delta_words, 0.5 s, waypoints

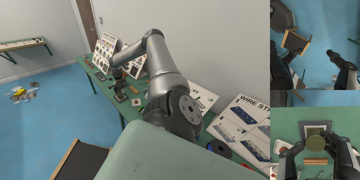R -125 611 600, 0 100 -1, -68 1 74, 47, tips 0 -32 145, 23 23 146, 0 33 147, -23 24 145. L -668 429 -235, 2 100 3, -96 3 -27, 66, tips 0 42 141, 23 -102 129, 0 -42 143, -23 -102 129. Base. Head -63 43. Camera 662, 0 69 73, 100 0 0

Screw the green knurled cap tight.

R right 1 away 1 cw 1 open 4t500498499i500502500m500502500r500502500 L away 1 close 1t500500500i500501501m500500500r500500500 B500500500
